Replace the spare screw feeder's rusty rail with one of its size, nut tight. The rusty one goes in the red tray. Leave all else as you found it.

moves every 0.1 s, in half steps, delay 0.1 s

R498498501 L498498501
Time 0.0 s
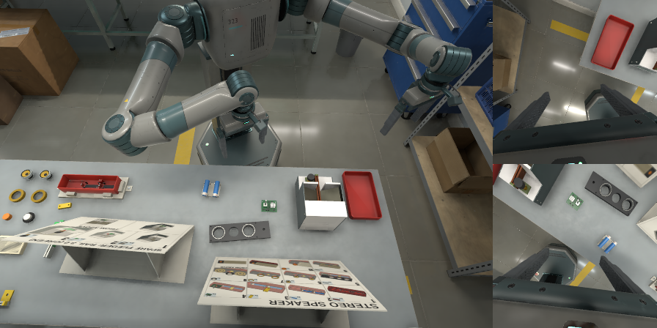C559 R497682377500600500410500456128e418639360 L634677398500600500410500456128e644643476

R474494496496504499500e470478505
R436486484490508498500e419442517
R401478475486512497500e379428531
R381472472483514496500
R375474473483514496500
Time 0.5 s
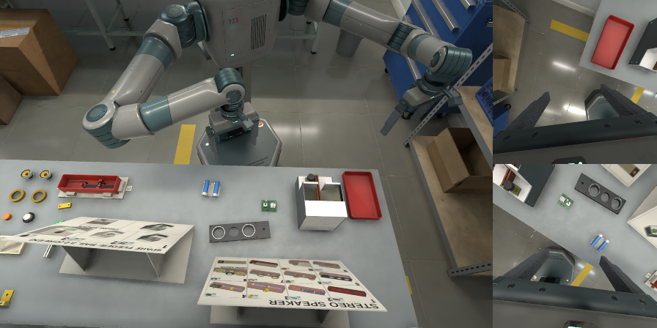C559 R487680374501600495408499460128e408632362 L634677398500600500410500456128e644643476

R375478473483516496500
R378480469482516498500
R378480467482516498500
R378478467482516498500
R375476464482514498500
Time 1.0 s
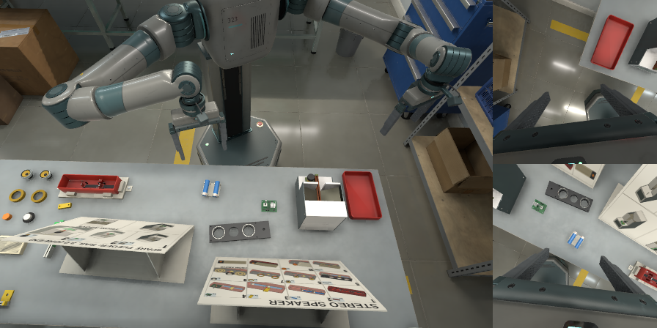C559 R462676367503598482405497470128e380627375 L634677398500600500410500456128e644643476

R377474465482514498500
R380474468482516498500
R382474468482516498500
R378472469482516498500e412494612
R376472467482516498500e419494618
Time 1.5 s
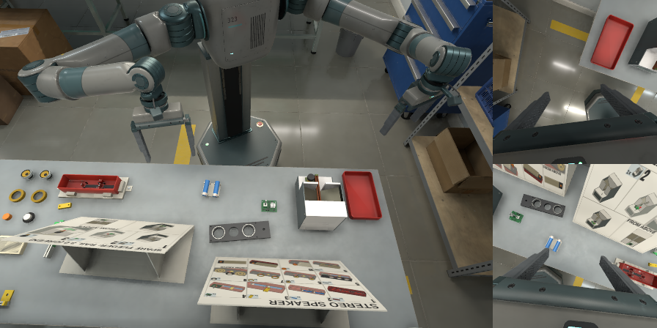C559 R438671360503595470402497481128e357625396 L634677398500600500410500456128e644643476

R376476467482516498500e427494620
R377476465482516498500e436490616
R377476465482516498500e444488616
R374474466482516498500e451494613 L501498502
R372472466480516497500
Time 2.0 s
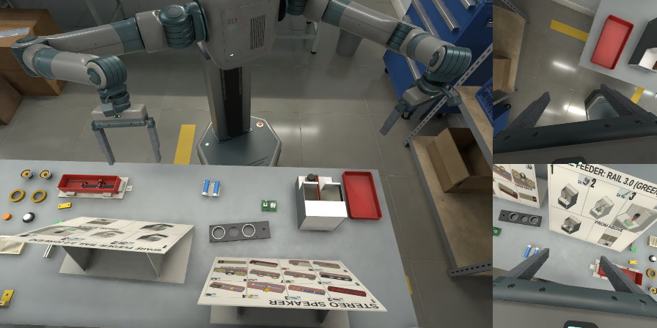C559 R413666352501591458400498492128e341623420 L633677398500600500410500456128e644643475

R372472468480516497500
R372470468480516497500
R397476476484512498500
R435482486
hold
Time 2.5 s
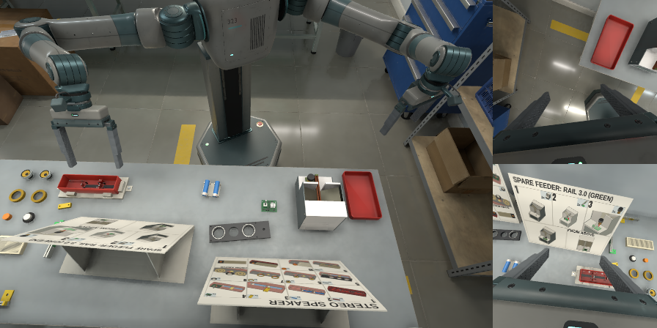C559 R388661345499585448400500502128e334622442 L634677398500600500410500456128e644643475

hold
R500498502
hold
B501499501
B509494504
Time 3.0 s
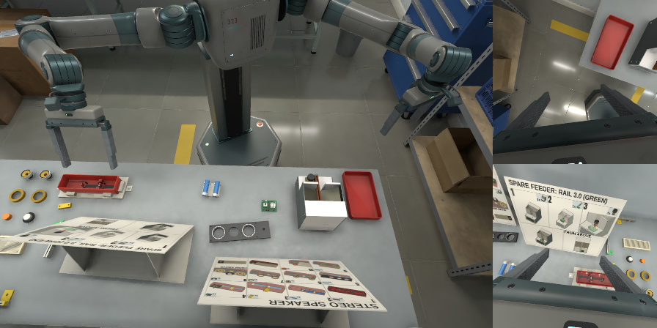C559 R386661345498585447400500503128e334622445 L634677398500600500410500456128e644643475

B522486509
B535477515
B542472518
B544471519
B538475516
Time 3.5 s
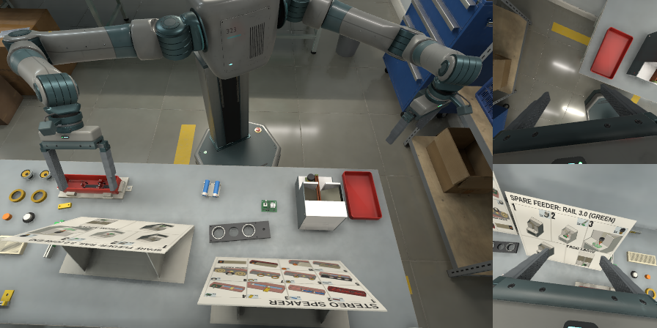C559 R391661323500585447400500499128e335622424 L636677387500600500412500452128e643643467

B527482512
B512492506
hold
hold
hold
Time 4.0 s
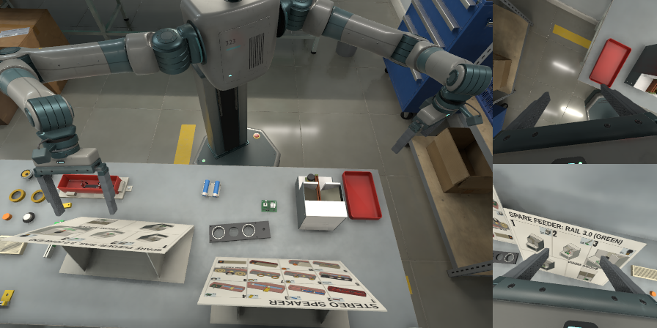C559 R395660310502585447400500496128e336622406 L638677381500600500414500449128e643643459

hold
hold
hold
hold
hold
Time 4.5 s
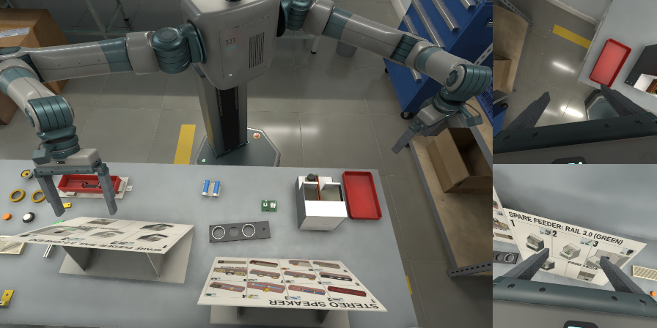C559 R395661310502585447400500496128e336622406 L638677381500600500414500449128e643643459

hold
hold
hold
L468504494500506500460e500488494
L435508486500514500460e499476487
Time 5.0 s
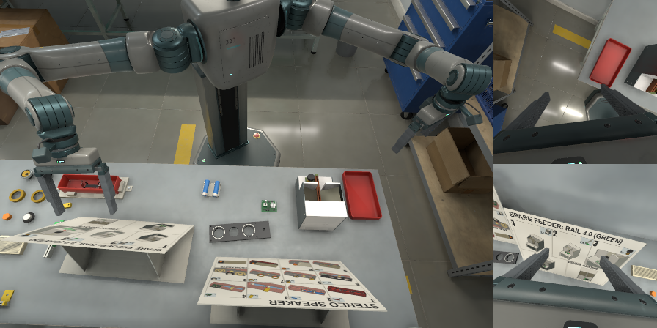C559 R395661310502585447400500496128e336622406 L638677381500600500414500449128e643643459

L406512479500520500460e497464479
L394516478500522500460e496462476
L391518475500522502460e492456467
L391520475500522502484e489454462
L391520475500522502500e483460452
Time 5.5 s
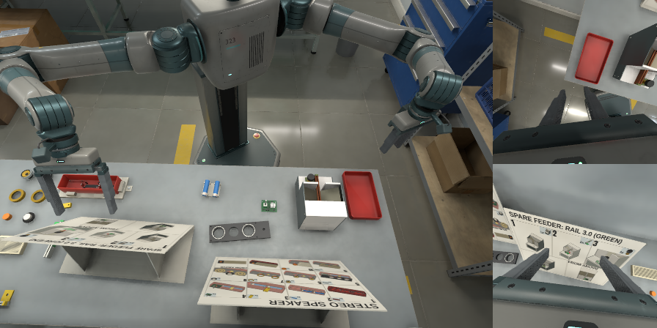C559 R395661310502585447400500496128e336621406 L619680376501600500408501462040e642637455

L388518476500522502500
L386516478500522502500
L385512481500522502500
L387512480500522502500
L390514479500522502500
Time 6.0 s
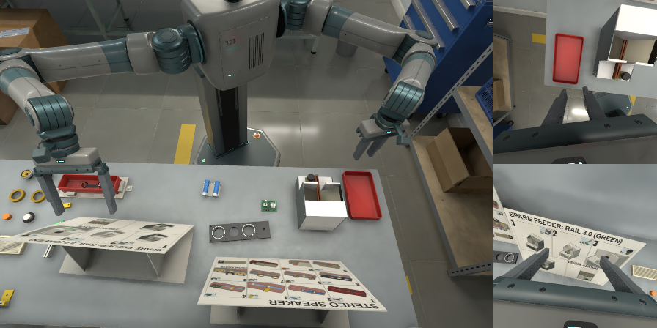C559 R395661310502585447400500496128e336622406 L596684370500600500403500476040e638633444

L392518477500522500500
L392520477500522500500
L392520477500522500500
L393520475500522502500e447508433
L395518474498522501500
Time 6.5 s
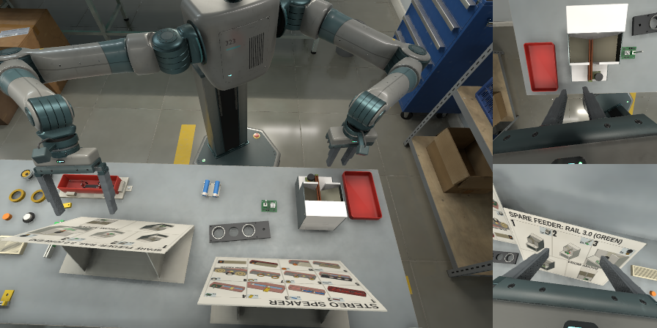C559 R395661310502585447400500496128e336622405 L574688365500600501400501492040e629636430

L403516478498522501500
L429512486
L462506495
L488502499500502500500
hold
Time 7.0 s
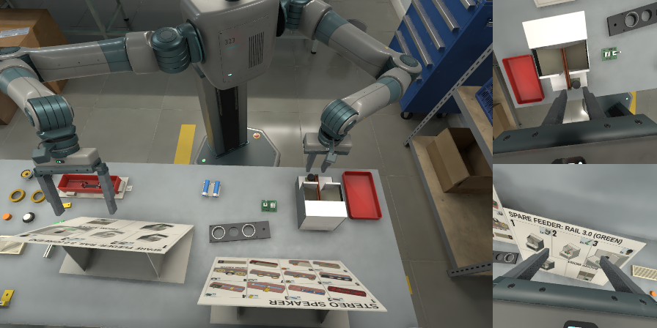C559 R395661310502585447400500496128e336621406 L559691361500600500400500503040e620637419

L501498502
hold
hold
hold
L503496505
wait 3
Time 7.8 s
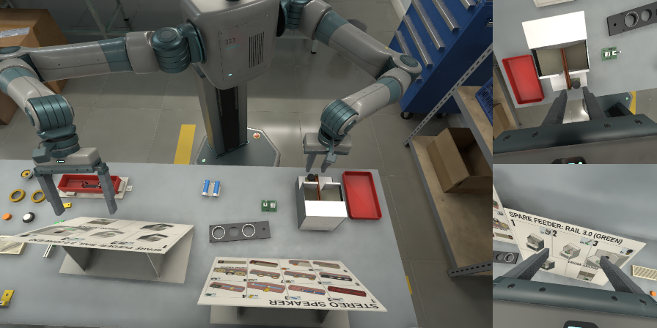C559 R395661310502585447400500496128e336621406 L559691361500600500400500503040e619637419

hold
L494518499
L491536494500500502500
L491550494
L497548495
L499544498
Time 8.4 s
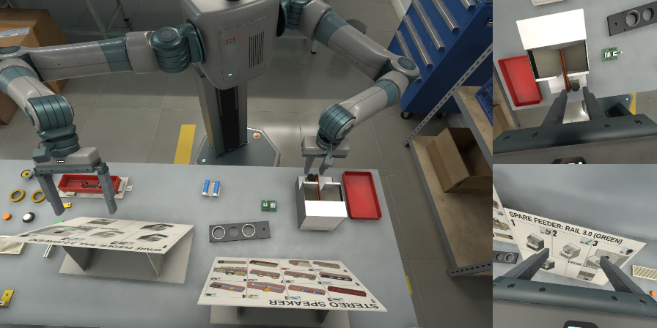C559 R395661310502585447400500496128e336621406 L558695360500600500400500503040e619640419

L500540500
L500528502
hold
hold
hold
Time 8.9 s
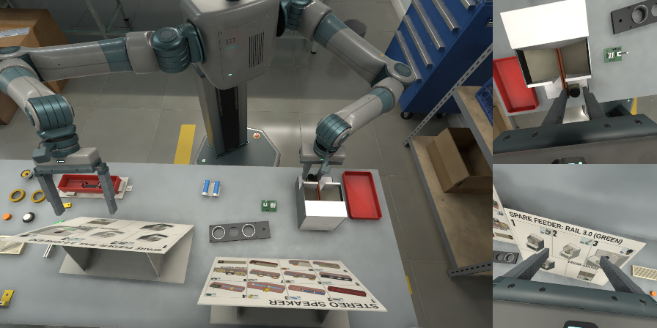C559 R395661310502585447400500496128e336621406 L558703360499600500400499503040e618644419

hold
L500498502500500500497
hold
L500498502500500500497
hold
L501498502500500500497
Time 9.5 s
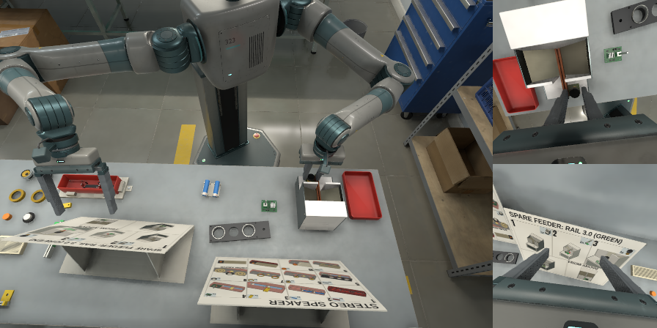C559 R395661310502585447400500496128e336621406 L557703360499600500400499503034e618644419

hold
L501498502498500500497
hold
L501498502500500500497
L501500502500500500500
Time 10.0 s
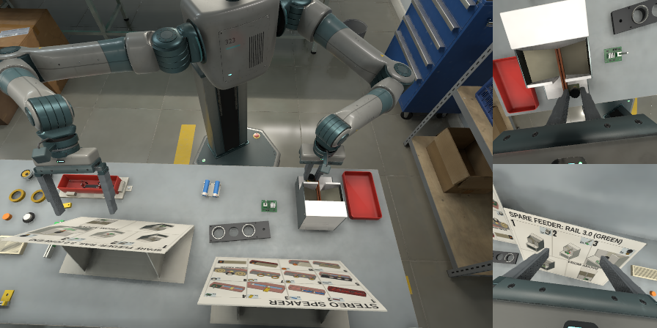C559 R395661310502585447400500496128e336621406 L558703360500600500400500503028e618644419

L501500502500500500497
hold
L501500502500500500497
L501500502500500500497
L501498502500500500497
hold
L501498504500500500497
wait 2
L501498502500492500500
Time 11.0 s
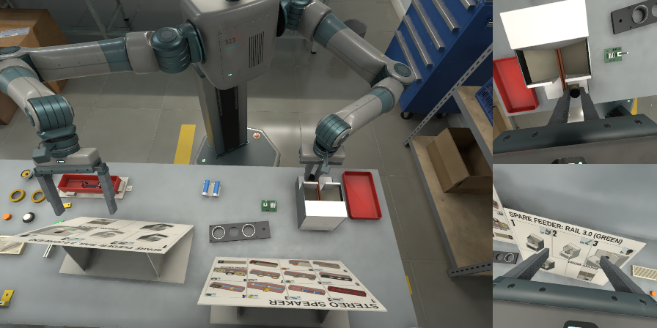C559 R395661310502585447400500496128e336621406 L557703360500600500400500503025e618644419

L501498502500474500500
L501498502500458500500
L500498502500448500500
L500498502500446500500
L500498502500446500500
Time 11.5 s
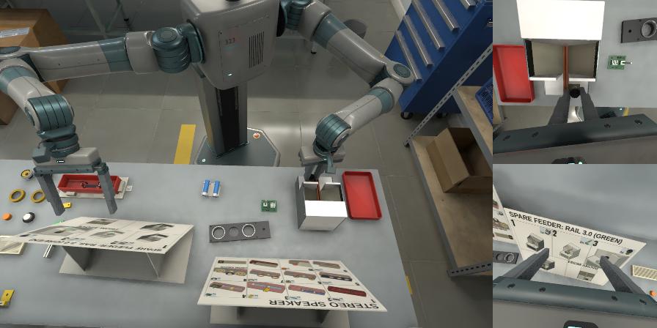C559 R395661310502585447400500496128e336621406 L558703360500600500402500481025e618645419

L501498502500446500500
L501498502500446500500
L501498502500444500500
L501498502500444500500
L500498502500444500500
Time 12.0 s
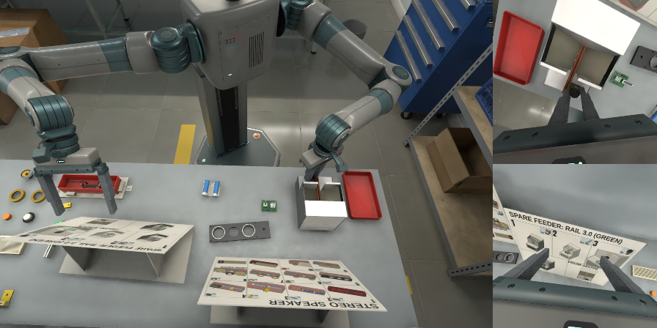C559 R395661310502585447400500496128e336621406 L558703360500600500416500446025e618647419

L500498502500446500500
L500498502500446500500
L500498502500450500500
L499498504500464500500
L499498504500480500500
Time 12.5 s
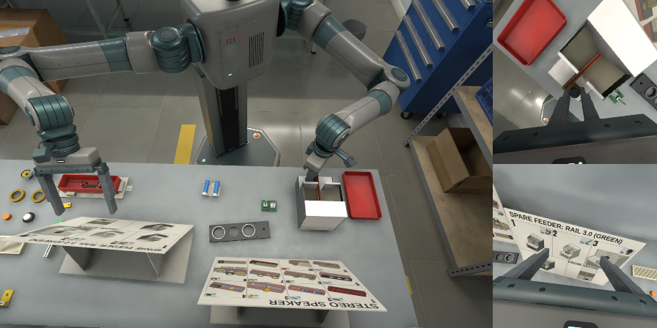C559 R395661310502585447400500496128e336621406 L558703360500600500442500418025e617649419

hold
hold
hold
L500498502500494500500
L500498502500466500500
L500498502500432500500
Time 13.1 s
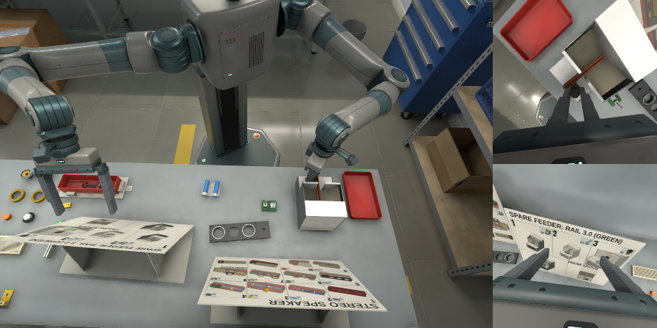C559 R395661310502585447400500496128e336621406 L558703360500600500447500415025e617649419

L500498502500406500500
L501498502500394500500
L501498502500410500500
L501498502500442500500
hold
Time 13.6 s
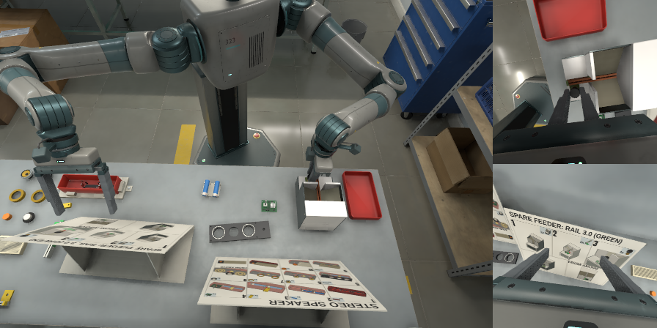C559 R395661310502585447400500496128e336621406 L558703360500600500502500400025e616652419

hold
hold
hold
L501498502500500500514
hold
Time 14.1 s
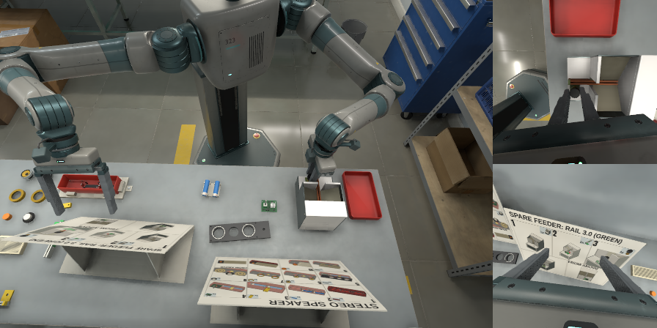C559 R395661310502585447400500496128e336621406 L558703360500600500514500401025e616653419

hold
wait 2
L500498502500522500500
L500498502500562500500
L499498504500600500500
L499498504500622500500
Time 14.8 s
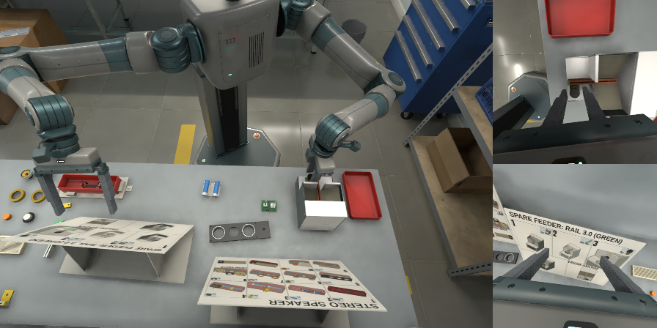C559 R395661310502585447400500496128e336621406 L558702360500600500503500400039e616653419

L501498504498630501500
L501498502498632501500
L501498502500632500500
L500498502500632500500
L500498502500632500500
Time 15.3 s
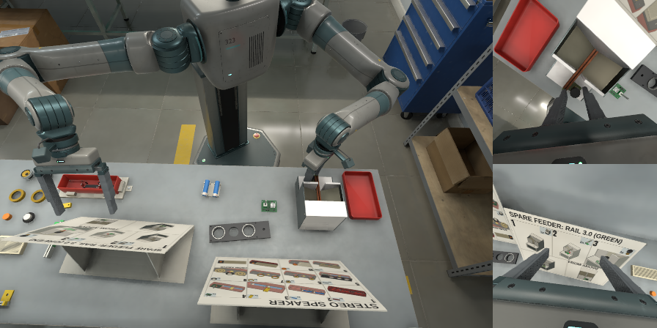C559 R395661310502585447400500496128e336621406 L558703360499600499424499435039e617649420

L500498502500632500500
L501498502498632500500
L500498502498632500500
L501498502498634500500
L501498502500634500500
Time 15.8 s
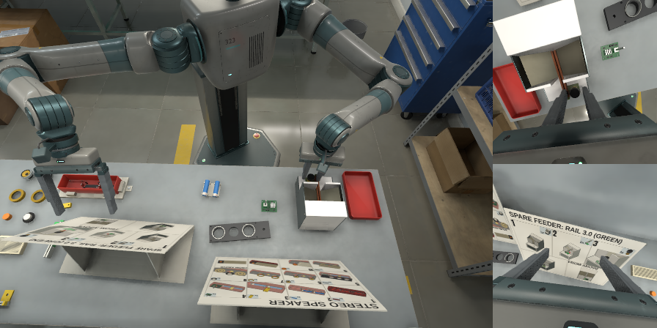C559 R395661310502585447400500496128e336621406 L557703360499600500402499522039e618646419

L501498502500632500500
L500498502500632500500
L500498502500630500500
L501498502500602500500
L501498502500562500500
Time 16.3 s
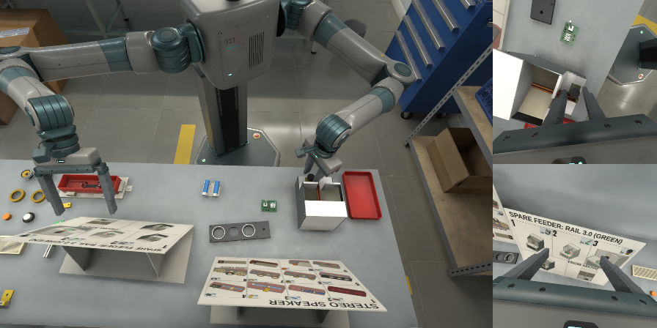C559 R395661310502585447400500496128e336621406 L557703360499600501460499592039e618644419

L501498504
hold
hold
hold
L501498502498500500497
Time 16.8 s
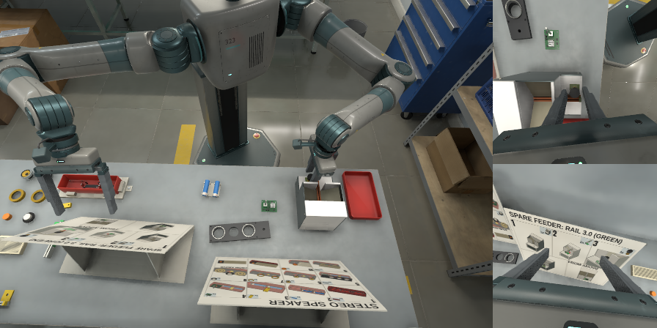C559 R395661310502585447400500496128e336621406 L557703360499600501486499599039e618643419

hold
L501498502500500500497
hold
L500498502500500500497
L500498502
